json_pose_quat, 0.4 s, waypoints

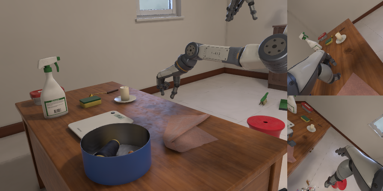R 437 71 382, 0 0 -100, 100 0 0, 96, tips 15 -12 123, 21 106 124, 4 106 125, -13 107 122, -28 104 102. L 549 379 106, 14 4 -99, -95 -28 -15, 16, tips 15 -25 125, 15 -68 126, 7 -43 74, -10 -40 66, -21 -39 60. Camera -119 970 395, 78 -55 -31, -59 -80 -6
{"right": {"position": [0.437, 0.071, 0.382], "rotation": [0.000, 0.707, 0.707, 0.000], "gripper": 0.096, "thumb": [0.015, -0.012, 0.123], "index": [0.021, 0.106, 0.124], "middle": [0.004, 0.106, 0.125], "ring": [-0.013, 0.107, 0.122], "little": [-0.028, 0.104, 0.102]}, "left": {"position": [0.549, 0.379, 0.106], "rotation": [0.059, -0.798, 0.599, -0.046], "gripper": 0.016, "thumb": [0.015, -0.025, 0.125], "index": [0.015, -0.068, 0.126], "middle": [0.007, -0.043, 0.074], "ring": [-0.010, -0.040, 0.066], "little": [-0.021, -0.039, 0.060]}}

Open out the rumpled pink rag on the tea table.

{"right": {"rotation": [-0.001, 0.707, 0.707, 0.000]}, "left": {"position": [0.566, 0.362, 0.111], "rotation": [0.059, -0.795, 0.602, -0.047], "little": [-0.021, -0.039, 0.059]}}
